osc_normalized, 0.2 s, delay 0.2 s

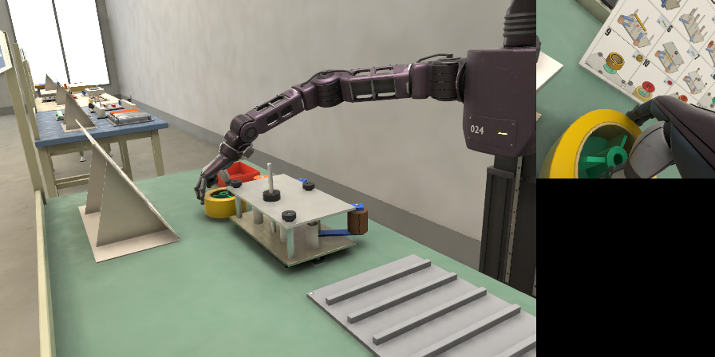R 610 -448 50, 0 1 -100, 97 -25 -1, 61, tips 14 2 105, 20 78 107, 5 75 105, -8 36 47, -18 35 42. Base. Camera 968 615 445, -42 -86 -30, -89 46 -7

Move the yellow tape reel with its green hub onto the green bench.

[-0.002, 0.001, 0.001, 0.000, 0.000, 0.000, -0.16, -0.024, -0.342, 0.099, 0.015, 0.152, 0.000, 0.000, 0.192, 0.068, 0.000, 0.000, 0.000, 0.000, 0.000, 0.000, 0.000, 0.000, 0.000]
